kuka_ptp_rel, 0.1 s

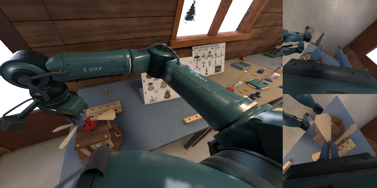R joints 94 -6 -83 90 -87 96 -53, 346 122 245, 2 1 -100, 51 86 2, 8. L joints 107 93 -87 110 97 -109 -45, 327 469 285, 0 -1 -100, 89 45 0, 51. Torso joints 395. Base. Head -20 43. Camera 107 -28 548, 68 -25 -69, -34 -94 0

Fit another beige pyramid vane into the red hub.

R: PTP_REL {A1 -0.22, A2 0.08, A3 -0.08, A4 -0.04, A5 0.00, A6 -0.14, A7 0.10}
R: GRIP(5.7)
